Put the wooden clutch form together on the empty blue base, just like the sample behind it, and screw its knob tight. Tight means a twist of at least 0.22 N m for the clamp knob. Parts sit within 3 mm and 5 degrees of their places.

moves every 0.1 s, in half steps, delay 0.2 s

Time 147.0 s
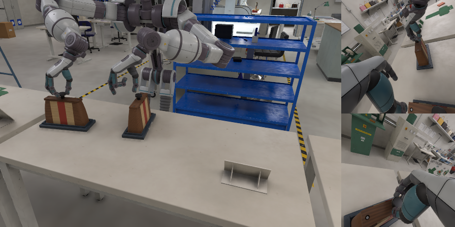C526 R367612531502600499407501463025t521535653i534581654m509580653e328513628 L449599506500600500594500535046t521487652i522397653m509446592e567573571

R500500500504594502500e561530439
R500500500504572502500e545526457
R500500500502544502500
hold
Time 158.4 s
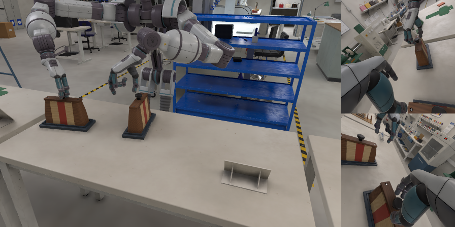C526 R367612531499600500562500422049t521523653i534592654m509593654e310524649 L449599506500600500594500535046t521487652i522397653m509446592e567573571

R500502498502426498500e525552455
R502502500502414500500e541544435
R504502500502402500500e558538419
R502498496502394500500e574524404
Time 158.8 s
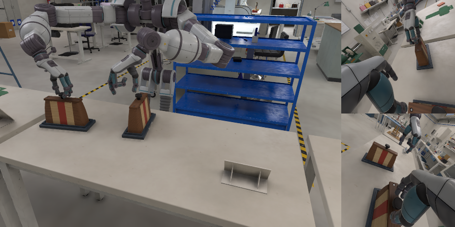C526 R367612531500600499592500461049t521523653i534592654m509593654e315535641 L449599506500600500594500535046t521487652i522397653m509446592e567573571

R502500498502388502500e588514396
R502504500504386504500e596510396
R502496498502386504500e600496406
R502498498502386504500e596490416
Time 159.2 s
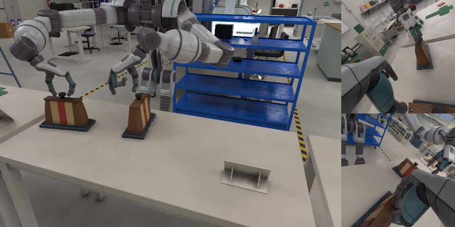C526 R367613531501600498594499534049t521523653i534592654m509593654e330539623 L449600506500600500594500535046t521487652i522397653m509446592e567573571

R504500500502392506500e583488434
R502500500504414506500e559488455
R500498500502440506500e535486473
R498500500502470504500
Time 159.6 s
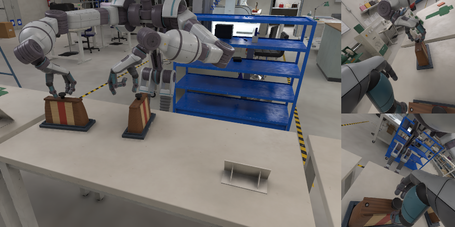C526 R368612531502600499543500590049t521523653i534592654m509593654e345538611 L449599506500600500594500535046t521487652i522397653m509446592e567573571

hold
hold
R500500500500500502500
R500500500500500502500t500502500i500499500m500498500
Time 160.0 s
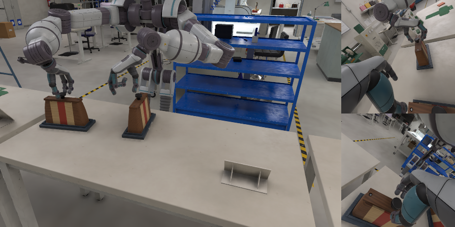C526 R367612531501600500525500597049t521523653i534592654m509593654e347537609 L449599506500600500594500535046t521487652i522397653m509446592e567573571

R500500500500506502500t500506500i500495500m500495500
R500502500500514500500t500509500i500492500m500492500
R498500500500522500500t500511500i500490500m500490500
R498500500500530500500t500510500i500489500m500489500
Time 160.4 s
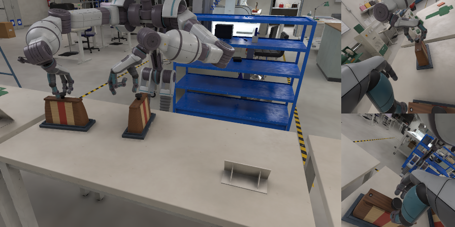C526 R367612531500600500528500596042t521527653i534589654m509589654e347537609 L449599506500600500594500535046t521487652i522397653m509446592e567573571

R498502500500548500500t500499500i500496500m500496500
R498502502500568500500t502506498i499500499m500500499e459508531
R498502502500590500500t503517495i498496498m500497497e437504549
R496502502498606498500t504527492i498491497m500492496e418502572
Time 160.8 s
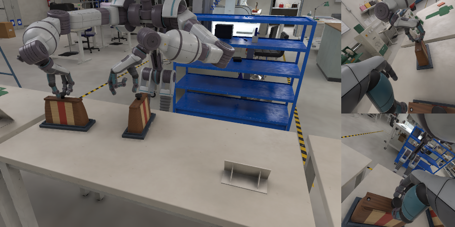C526 R367612531499600500553500585029t520531653i534581655m509580654e342539612 L449599506500600500594500535046t521487652i522397653m509446592e567573571

R496502502498614498500t504524493e404504590
R498500504498616496500t504525493i498487497m500490497e402498600
R500502502498616496500t505525493m499489497e406490606
R500500502496614498500e418478606
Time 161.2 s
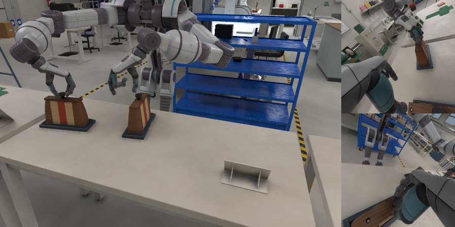C526 R367612530498600501596502528025t520535652i534582654m509580653e326538628 L449599506500600500594500535046t521487652i522397653m509446592e567573571

R500502502496602498500i498487496e434470592
R500500504496590496500e452460575
R502502504496580496500e467454557
R502500502496566498500e481446538
